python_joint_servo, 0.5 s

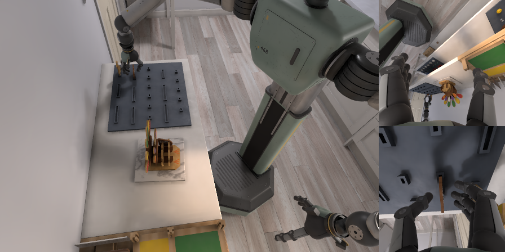R joints 85 69 -123 64 -58 7 115, 431 -662 59, -5 -11 -99, 90 -43 0, 37, tips 0 -28 145, 23 33 147, 0 26 147, -23 33 147. L joints 93 102 -108 120 -64 13 -58, 333 410 184, 10 -41 -91, 97 24 0, 126, tips 0 76 145, 23 -74 147, 0 -74 147, -23 -74 147. Torso joints 834. Base. Camera 740 371 954, -34 -48 -81, -84 53 4
right.servo_j([1.478, 1.205, -2.141, 1.124, -1.004, 0.128, 2.014])
right.gripper.move(0.037)
right.move_thumb(0.000, -0.028, 0.145)
right.move_index(0.023, 0.033, 0.147)
right.move_middle(0.000, 0.026, 0.147)
right.move_ring(-0.023, 0.033, 0.147)
left.servo_j([1.619, 1.786, -1.882, 2.101, -1.117, 0.235, -1.016])
left.gripper.move(0.126)
left.move_thumb(0.000, 0.076, 0.145)
left.move_index(0.023, -0.074, 0.147)
left.move_middle(0.000, -0.074, 0.147)
left.move_ring(-0.023, -0.074, 0.147)
torso.move(0.834)
base.move(0.000, 0.000, 0.000)

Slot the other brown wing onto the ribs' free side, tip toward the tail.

right.servo_j([1.478, 1.206, -2.141, 1.125, -1.004, 0.127, 2.014])
right.gripper.move(0.022)
right.move_thumb(0.000, -0.021, 0.146)
right.move_index(0.023, 0.034, 0.147)
right.move_middle(0.000, 0.018, 0.145)
